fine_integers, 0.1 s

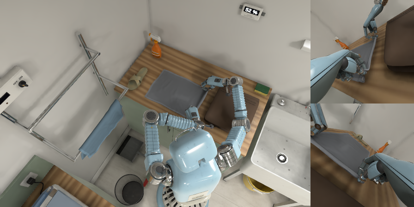R 614 -335 935, 2 2 -100, 66 75 3, 0, tips 16 75 127, 25 91 126, 9 92 126, -10 64 58, -22 62 51. L 434 -161 936, 2 0 -100, -99 14 -2, 0, tips 16 -87 123, 26 -101 126, 7 -101 126, -9 -62 60, -21 -62 52. Camera -141 201 2327, 47 -8 -88, -25 -97 -4
61365,-33532,93466,11129,29316,452,0,1577,7536,12727,2529,9107,12585,868,9179,12638,-982,6418,5795,-2170,6222,5102,43383,-16067,93599,-20520,23574,-199,0,1631,-8715,12346,2586,-10135,12644,661,-10125,12609,-913,-6210,5960,-2144,-6156,5206

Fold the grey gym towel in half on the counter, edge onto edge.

64111,-30767,96909,12012,28646,951,0,1793,9904,11708,2221,8063,12244,487,7885,12181,-1022,6439,5805,-2092,6162,5123,46140,-13297,96983,-20779,23123,-421,0,1831,-10225,11607,2368,-9019,12361,607,-9073,12270,-974,-6328,5837,-2134,-6211,5061
